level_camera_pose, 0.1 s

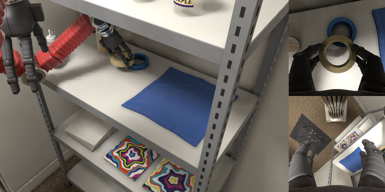R -247 346 495, 0 100 0, -14 0 99, 126, tips 18 -74 147, 18 74 147, -18 74 147, -18 -74 147. L -98 656 1012, 32 91 26, 64 -1 -77, 74, tips 19 46 148, 18 -44 147, -18 -52 147, -18 57 146. Camera 1669, 0 66 75, 100 0 0
R438587374500600500486500599126t500500500i500500500m500500500r500500500 L476664503532591526564499423074t500500500i500500500m500500500r500500500

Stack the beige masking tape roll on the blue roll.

R439587374 L476664503532591526564499423059t500498500i500513499m500520500r500475500
